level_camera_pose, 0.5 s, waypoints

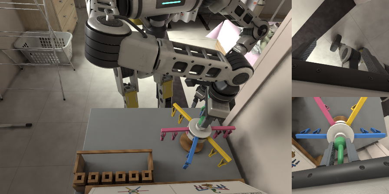R 223 444 310, 0 100 0, 22 0 98, 26. L 376 763 652, 0 100 0, -76 0 -65, 110. Base. Camera 1405, 6 74 66, 100 -7 0
R556611328500600500522500598026 L594691413500600500424500435110 B500500500

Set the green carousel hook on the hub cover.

R556612328500600500522500598000
